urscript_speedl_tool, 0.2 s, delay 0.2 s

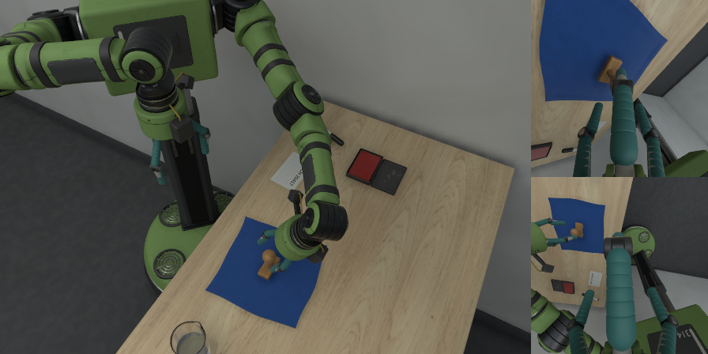R -179 606 529, 0 100 0, -97 0 -26, 102. L 8 853 467, -39 89 23, -82 -23 -53, 63. Camera 956, -1 78 62, 100 2 0

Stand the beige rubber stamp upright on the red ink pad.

speedl(in_tool([0.000, 0.000, 0.000, 0.00, 0.00, 0.00]), a=5) # right
rq_move(0) # right
speedl(in_tool([0.003, 0.001, 0.043, 0.00, 0.00, 0.00]), a=5) # left
rq_move(140) # left
